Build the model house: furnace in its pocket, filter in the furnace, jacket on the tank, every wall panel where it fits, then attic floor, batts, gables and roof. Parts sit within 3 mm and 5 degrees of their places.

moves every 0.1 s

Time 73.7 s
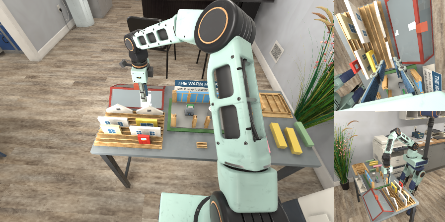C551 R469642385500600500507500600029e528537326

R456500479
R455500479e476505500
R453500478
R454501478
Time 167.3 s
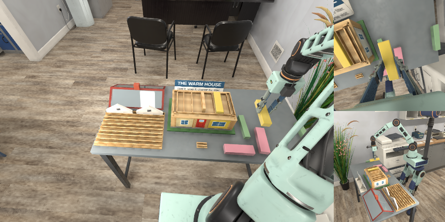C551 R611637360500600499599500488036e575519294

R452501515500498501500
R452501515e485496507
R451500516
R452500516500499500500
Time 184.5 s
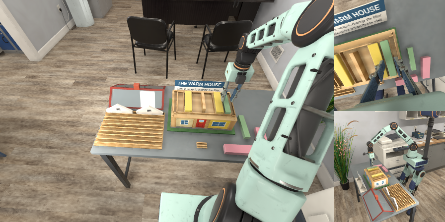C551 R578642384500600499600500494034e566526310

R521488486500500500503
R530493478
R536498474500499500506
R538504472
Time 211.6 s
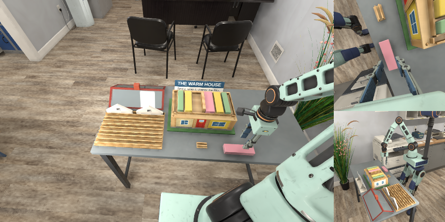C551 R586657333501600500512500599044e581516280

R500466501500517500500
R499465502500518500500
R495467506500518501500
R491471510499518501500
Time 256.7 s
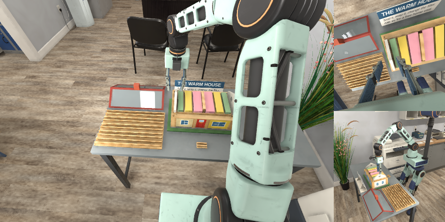C551 R511629389499600500600501493048e540523314

R476503512504500499500
R469506516506500500500e486509509
R464508519507499500500
R461509520508499500500
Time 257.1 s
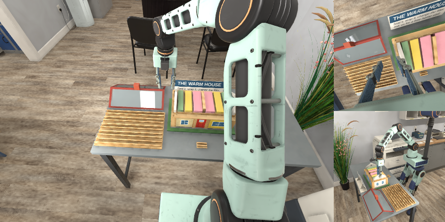C551 R498631396500600507600500493048e533526318

R459509520508500500500
R459509520508500500500
R458509521509500499500
R458509521509500499500
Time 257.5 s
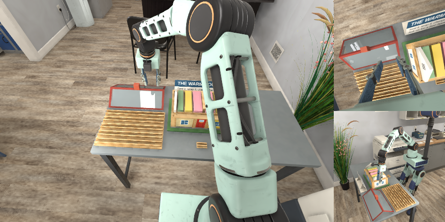C551 R480635405501598519600500493048e521533322

R458510520509500500500
R461512521509500500500
R463514521508500500500
R470522521506500500500
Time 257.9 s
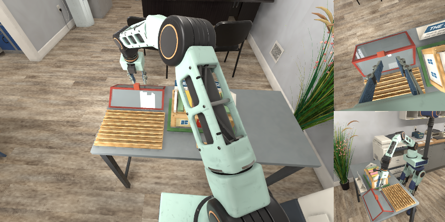C551 R462640414502595530600500493048e508543325

R480529521504500500500
R490531517
R497529512e497524510
R501521508
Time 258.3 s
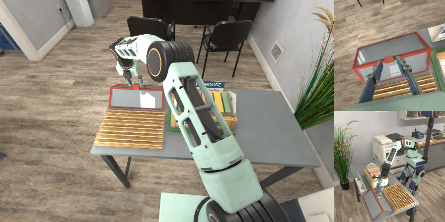C551 R457653421502594533600500493048e502557330

R501514506
R500508503
R500504502
R501503502
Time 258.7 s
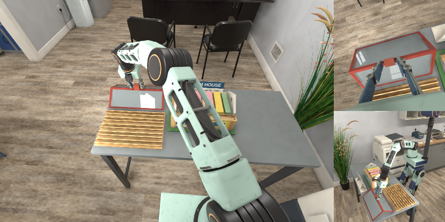C551 R457657423502594533600500493048e502561331

R501504502
R501504501
hold
R500501500
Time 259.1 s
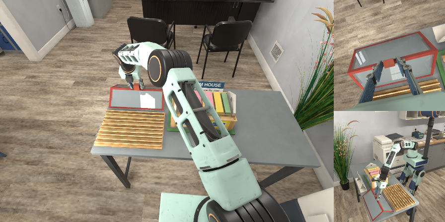C551 R457659423502594533600500493048e502562332

hold
hold
hold
R500500500500500500470
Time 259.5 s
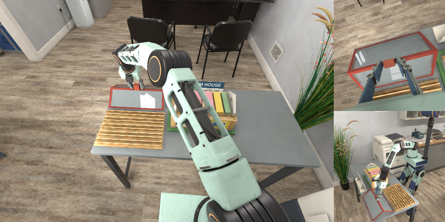C551 R457659424502594533600500493048e501562332

hold
hold
hold
hold
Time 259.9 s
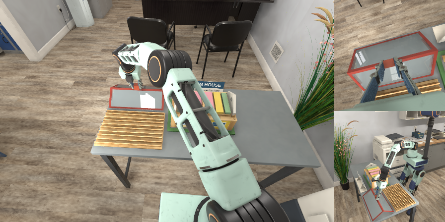C551 R457659424502594533600500493032e501562332

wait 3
R500499500
hold
R500498500
R501496500
R500493500
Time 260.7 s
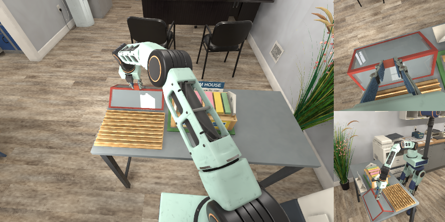C551 R457658423502594533600500493032e502562331

R500491500
R500491500
R500490500
R500491500
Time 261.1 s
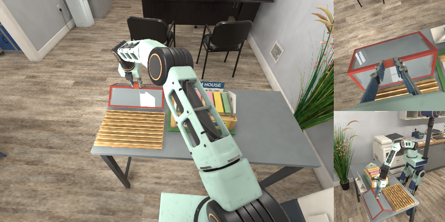C551 R457655423502594533600500493032e502560331

R500492499
hold
hold
hold
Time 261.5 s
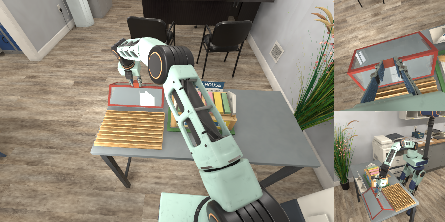C551 R457653423502594533600500493032e502559331

hold
R500496500
R500492500
R500487500
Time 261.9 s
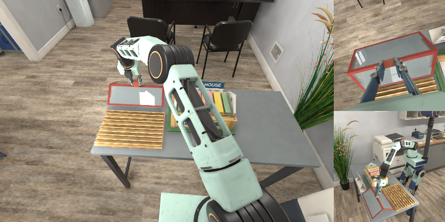C551 R457651423502594533600500493032e502558330

R501484498
R502481495
R502478491
R503475488
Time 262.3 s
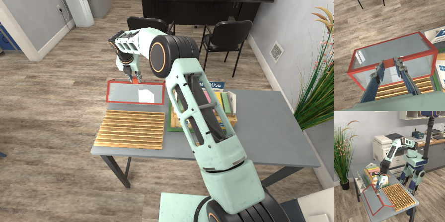C551 R458643421502594534600500493032e504552328

R504472485
R506469482500500500500
R507466480
R508466479e514472483
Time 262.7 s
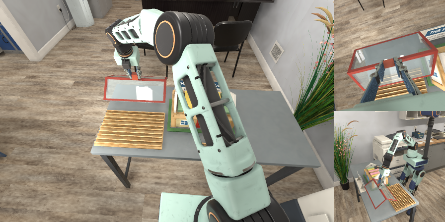C551 R460631414502594534600501494032e508538322

R510466479
R515469479
R521471480
R528479482
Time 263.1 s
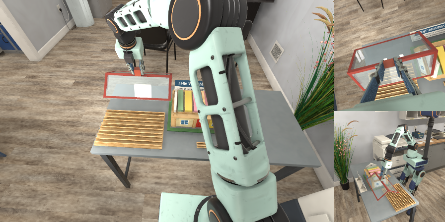C551 R468616404502594534600501494032e515525313

R533486484
R537493486
R538496488
R540498488
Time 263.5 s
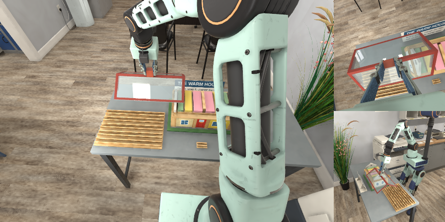C551 R484613398501594534600501494032e524516305

R540498487
R540498486
R539497486
R540498487
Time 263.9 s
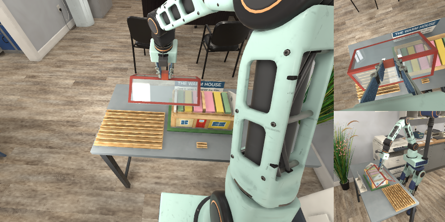C551 R502613392501594534600501494032e532509296

R540498489
R539500490
R540501490
R540502492
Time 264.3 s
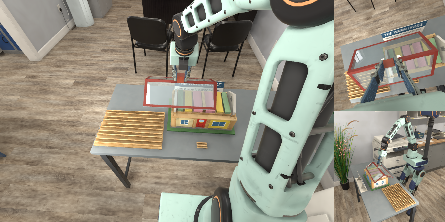C551 R519613388501594534600501494032e538506289

R541503495
R540505497
R539505497e515500497
R535504497500501499500
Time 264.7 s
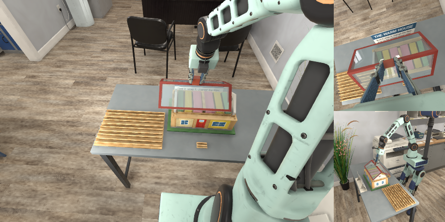C551 R537616386502594534600500493032e544505286

R531505497
R525505498
R522506499
R515508499
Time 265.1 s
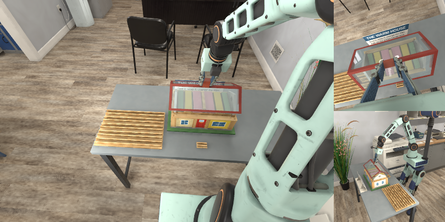C551 R546618385502594534600500493032e548506286

R508511499
R503510499
R501507500
R500504500
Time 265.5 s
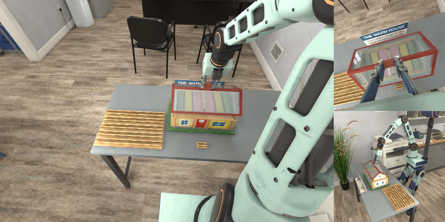C551 R549623385502594534600500493032e549507288

R500503500
R500503500
R500503500
R500503500
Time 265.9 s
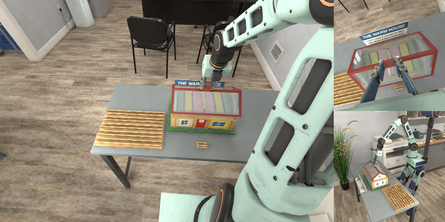C551 R549624385503594534600500493032e549507289

R500502500
hold
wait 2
R500499499
R499500499500499501500
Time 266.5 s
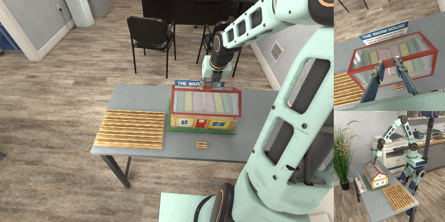C551 R549625385502594534600500493032e549507290

R499501499
R500502500
R500503500
R500503500
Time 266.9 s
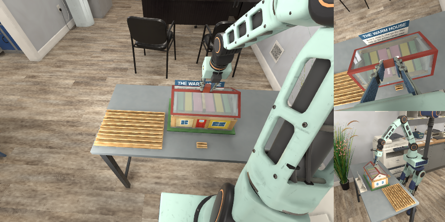C551 R548627385501594534600501494032e550508290

R500503500
R500503500
R500502499
R500501499
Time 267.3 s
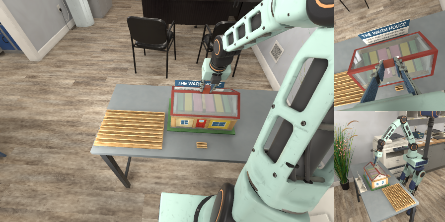C551 R548628385501594534600501494032e550508291

hold
R500500500
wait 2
R500499499
hold
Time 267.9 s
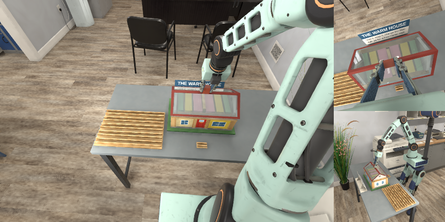C551 R548628385501594534600501494032e550508291

hold
hold
R500500500
hold
R500500500
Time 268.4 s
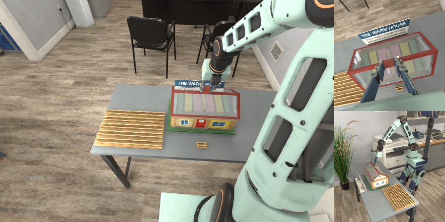C551 R548629385501594534600501494032e550508292

R500500499
R499501500
hold
hold
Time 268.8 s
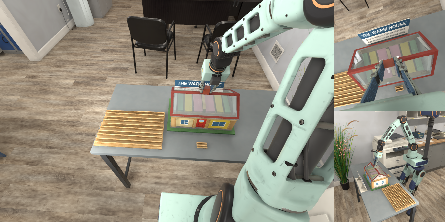C551 R548629385501594534600501494032e550509292

hold
hold
R501500500
hold
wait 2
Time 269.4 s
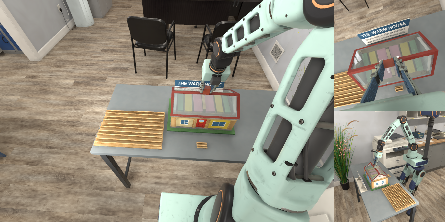C551 R548630385502594534600501494032e550509292

hold
R500500500500501500518
hold
R500500499500500500500
hold
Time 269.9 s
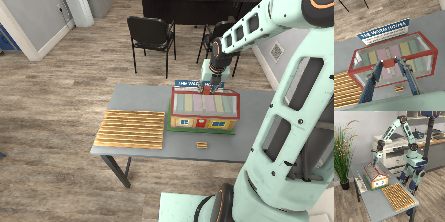C551 R549630385502594534600500493049e550509292

hold
hold
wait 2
R499496499
R499490497
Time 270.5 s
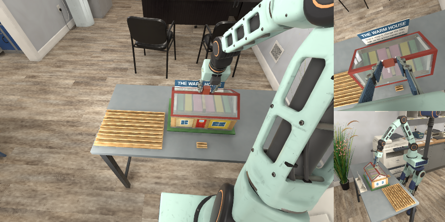C551 R548628385502594534600500493050e550508292

R500484494
R500480491500500500522
R499474487
R499470484500500500540
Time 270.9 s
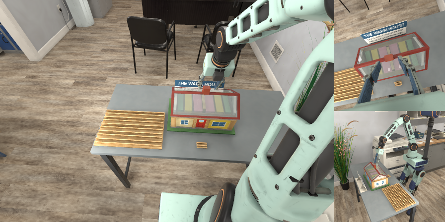C551 R548618380502594534600500493068e548504284

R499469481500500500534
R498470478500500500540
R498471477500500500527
R498472477499500500528
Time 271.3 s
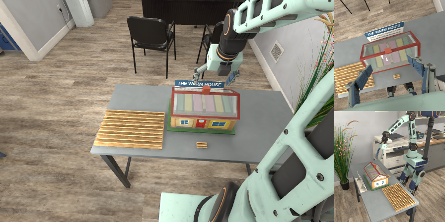C551 R547605371502594535600500493121e541500269

R498475480
R499481485
R500490492
hold
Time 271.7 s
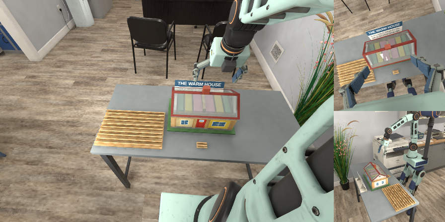C551 R547598365502594534600500493132e536498260

R501500500
hold
hold
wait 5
R500499500500500500506
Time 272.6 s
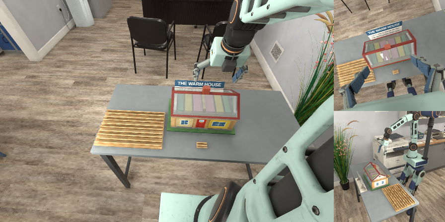C551 R547598365502594534600500493132e536498260

R500496497e502500495
R500493495
hold
hold
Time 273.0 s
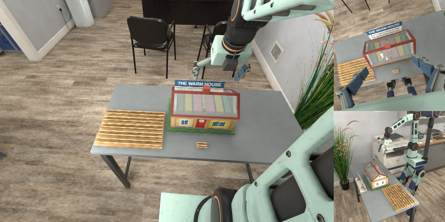C551 R547596364502594534600500493138e536498258

hold
R501500500
hold
hold
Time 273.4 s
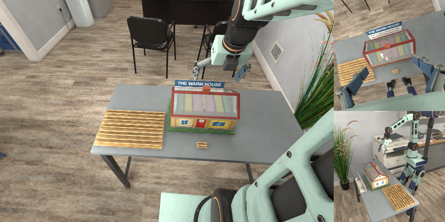C551 R547596364502594534600500493138e536498258

hold
hold
hold
hold
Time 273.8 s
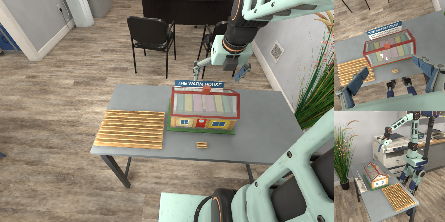C551 R547596364502594534600500493138e536498258

done
